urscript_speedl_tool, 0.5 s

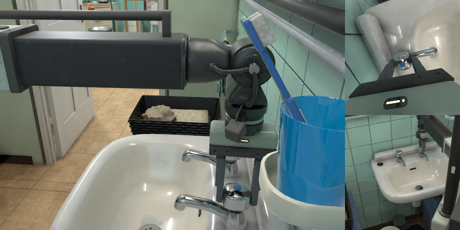R 120 379 484, 0 100 0, -99 0 15, 52. Camera 508, 0 40 92, 100 0 0

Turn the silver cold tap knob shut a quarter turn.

speedl(in_tool([0.000, 0.000, 0.000, 0.00, 0.00, 0.00]), a=5)
rq_move(96)
